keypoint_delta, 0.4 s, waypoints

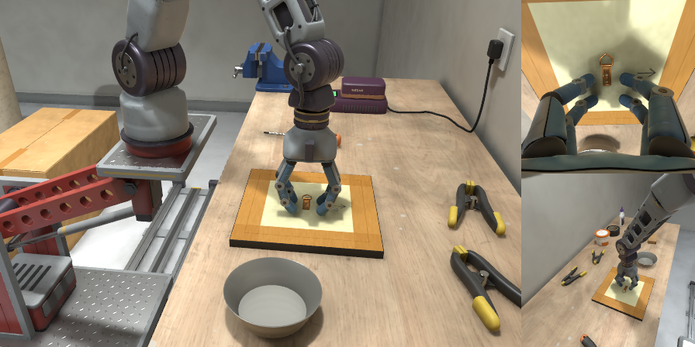R 85 444 696, 0 100 -8, 99 -1 -13, 34, tips 18 -26 147, 18 24 147, -18 25 147, -18 -24 147. Camera 478, 0 48 88, 100 0 0

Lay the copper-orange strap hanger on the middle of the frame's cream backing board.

R500496500495501501505501499t500499500i500503500m500502500r500497500
